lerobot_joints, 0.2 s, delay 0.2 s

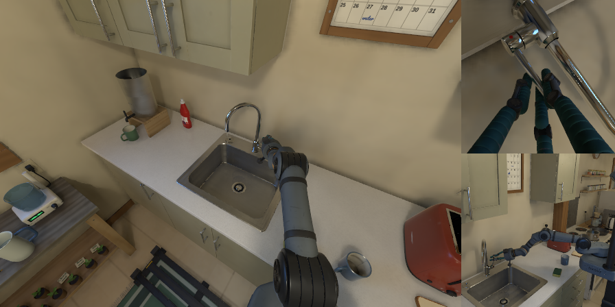R joints -51 26 78 65 0 -37 11, 815 452 126, 81 46 -36, -52 85 -7, 18. Torso joints 900. Base. Camera 10 212 826, 60 36 -71, 52 -85 0
{"j1.pos": -51.3, "j2.pos": 26.5, "j3.pos": 77.6, "j4.pos": 64.6, "j5.pos": 0.3, "j6.pos": -36.5, "j7.pos": 11.2, "grip.pos": 14, "t1.pos": 899.7, "forward.pos": 0.0, "left.pos": 0.0, "turn_left.pos": 0.0}

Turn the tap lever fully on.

{"j1.pos": -58.5, "j2.pos": 34.5, "j3.pos": 80.3, "j4.pos": 70.0, "j5.pos": 6.2, "j6.pos": -52.5, "j7.pos": -0.9, "grip.pos": 9, "t1.pos": 899.7, "forward.pos": 0.0, "left.pos": 0.0, "turn_left.pos": 0.0}
